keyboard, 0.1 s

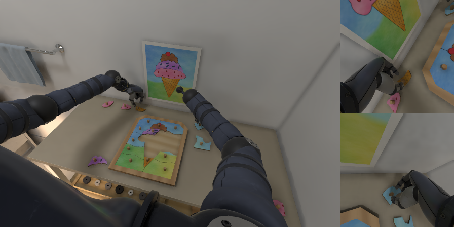R 178 608 608, 1 100 0, 81 0 58, 11, tips 15 28 124, 16 65 125, 6 44 74, -10 40 66, -21 39 59. L -160 605 724, 0 100 0, -70 0 -71, 12, tips 15 -28 124, 15 -66 126, 6 -43 74, -10 -40 66, -21 -40 59. Base. Camera 656, 2 68 73, 100 -4 0

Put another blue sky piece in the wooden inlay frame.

R> x1 L> f1 x1
